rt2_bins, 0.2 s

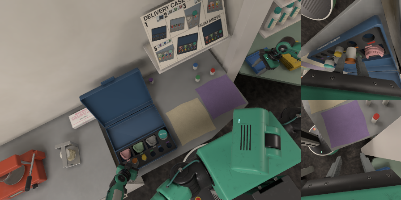R 422 -422 191, 7 42 -91, 98 -18 0, 52. L 293 462 80, 42 -43 -80, 71 70 0, 29. Base. Camera 56 272 1365, 39 -5 -92, -43 -89 -14

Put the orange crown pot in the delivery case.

0 128 128 128 128 128 128 134 128 127 128 128 128 128 199 128 128 128
